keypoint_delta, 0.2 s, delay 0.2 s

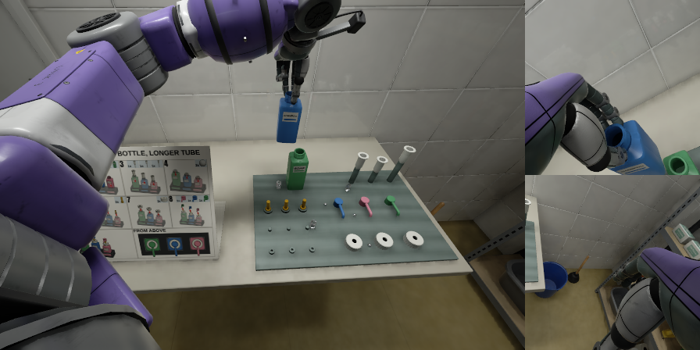R 541 144 -29, 0 100 0, 60 0 80, 96, tips 15 -12 123, 21 106 124, 4 106 125, -13 107 122. L 74 226 502, 1 100 0, 15 0 -99, 25, tips 14 -25 124, 25 -64 126, 6 -65 125, -10 -43 56. Base. Head 37 46. Camera 554, 0 71 70, 100 0 0

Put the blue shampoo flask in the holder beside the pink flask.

R503501500500501500500501500 L503500500497500515501500486t504478493i497515495m501507498r500500500 B495508501 E500500
